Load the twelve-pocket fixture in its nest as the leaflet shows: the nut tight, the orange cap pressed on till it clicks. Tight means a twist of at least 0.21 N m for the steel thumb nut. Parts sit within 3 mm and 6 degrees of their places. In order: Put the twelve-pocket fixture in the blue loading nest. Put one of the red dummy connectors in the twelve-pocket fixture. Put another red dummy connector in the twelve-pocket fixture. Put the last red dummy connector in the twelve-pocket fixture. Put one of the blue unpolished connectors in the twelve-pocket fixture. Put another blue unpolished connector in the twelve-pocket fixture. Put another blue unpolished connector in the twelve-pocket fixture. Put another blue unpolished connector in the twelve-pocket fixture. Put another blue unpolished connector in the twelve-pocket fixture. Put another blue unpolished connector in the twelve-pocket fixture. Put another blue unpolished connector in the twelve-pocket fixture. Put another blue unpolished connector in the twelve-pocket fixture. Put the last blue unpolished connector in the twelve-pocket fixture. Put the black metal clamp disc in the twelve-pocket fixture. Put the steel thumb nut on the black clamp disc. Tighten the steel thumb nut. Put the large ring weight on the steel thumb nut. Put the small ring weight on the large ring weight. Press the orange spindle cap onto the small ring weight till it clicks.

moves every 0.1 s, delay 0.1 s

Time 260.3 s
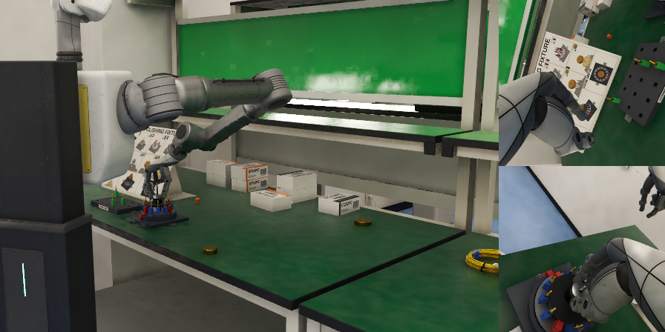C510 R423602710500600496405501530020t516533634i526569635m504568635r489545563e517515672 L350580761487586549409509460010t515468634i517430635m507453580r489456571e254508699

R497499498500515500500t504541480r500501498e463441525
R497499496499513501500t504542479i496478491
R500499497500510499500t504542479r500501499
R501499498t504542480i495480492
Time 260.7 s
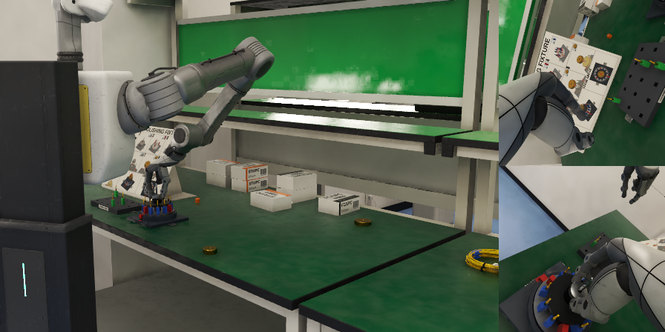C510 R423602711498600496413500549020t515532634i527568635m508568635r489546561e503491681 L350581761487586548409509460010t515468634i517430635m507453580r489456571e254508699

Rt504542480
Rt505542480
Rt505542480
Rt505542480
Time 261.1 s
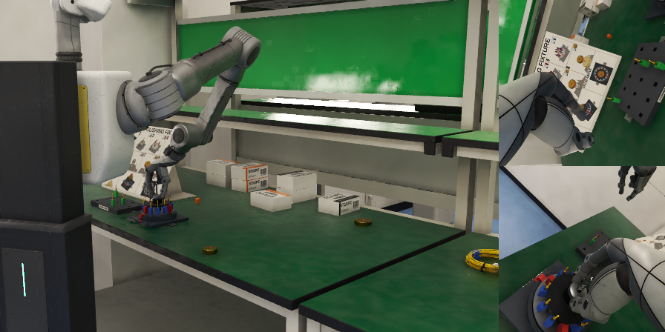C510 R423602711500600497414501551020t516532634i527568635m509569635r489546560e494483685 L350580760487586549409509460010t515468634i517430635m507453580r489456571e254508698

Rt505542480
R498499496499505500500t505542480
R498499496499512500500t505542480e472485510
R498499497500516500500t505542479e487494505
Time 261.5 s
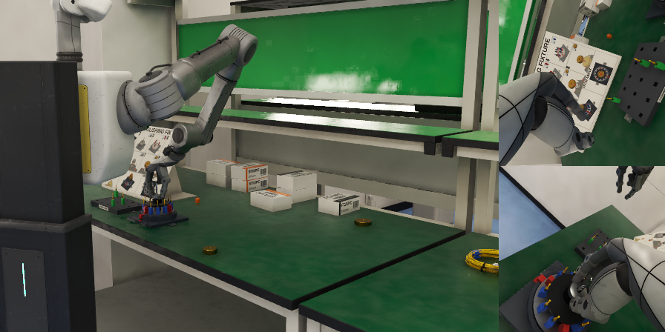C510 R423602711499600496416501555020t515532634i527568635m509568635r489546560e491481686 L350580761487586548409509460010t515468634i517430635m507453580r489456571e254508698

R500500498501516500500t505542480e507506499
R501501497500512500500t505542480e509509499
R501501497t505542479i495479491
Rt505541480i494476491m498486493
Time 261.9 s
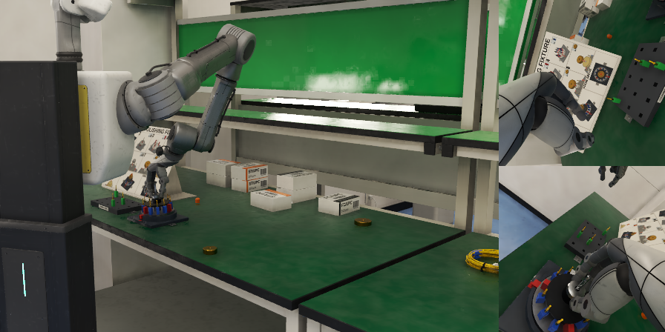C510 R424602711499600497428501569018t516533634i528569636m508564633r489546560e490481686 L350580760487586549409509460010t515468634i517430635m507453580r489456571e254508698

Rt505541480i494476490
Rt504537484i494478491m498488494
Rt502518495i497490497m500494498
Rt500499500i500499500m501500500
Ri501500500m501501500
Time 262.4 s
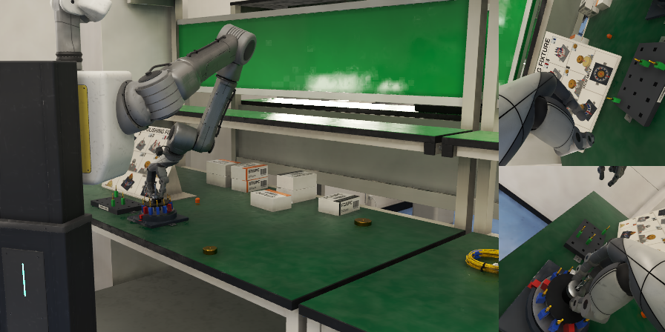C510 R424602711499600497428501569019t516532634i528570636m507564633r489546560e491481686 L349580760487586548409509460010t515468634i517430635m507453580r489456571e254508698

Ri500501500
Rt500501500i500501500m500501500
R499500496t500500499i500502500m500502500
Rt500497499i500505500m501506500r500499502
